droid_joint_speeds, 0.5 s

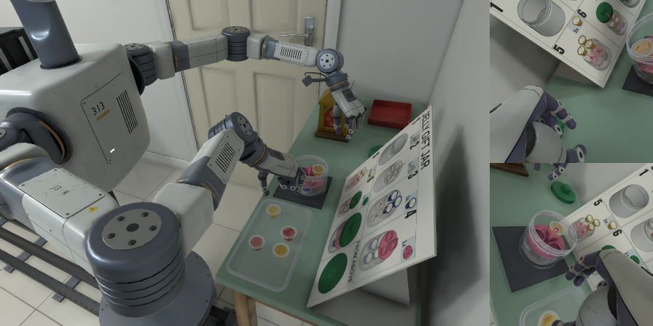R joints 89 24 -97 114 -130 69 -107, 497 32 90, 2 1 -100, 90 44 2, 56, tips 15 11 124, 24 82 125, 7 82 126, -10 41 66, -22 40 59. L joints 85 52 -90 71 110 -53 -36, 659 310 84, 0 0 -100, -68 74 0, 13, tips 15 -27 124, 15 -66 126, 6 -43 74, -10 -40 66, -21 -39 60. Torso joints 608. Base. Camera 567 -510 602, -22 76 -61, 97 22 -8

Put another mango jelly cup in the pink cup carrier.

[-0.14, 0.08, -0.11, 0.10, -0.23, -0.04, 0.10, 0.42, 0.000, 0.000, 0.000, 0.000, 0.000, 0.000, 0.000, 0.000, 0.000, 0.000, 0.000, 0.000, 0.000, 0.000, 0.000, 0.00, 0.00, 0.00, 0.00, 0.00, 0.00, 0.00, 0.87, 0.000, 0.000, 0.000, 0.000, 0.000, 0.000, 0.000, 0.000, 0.000, 0.000, 0.000, 0.000, 0.000, 0.000, 0.000, 0.000, 0.000, 0.000, 0.000]
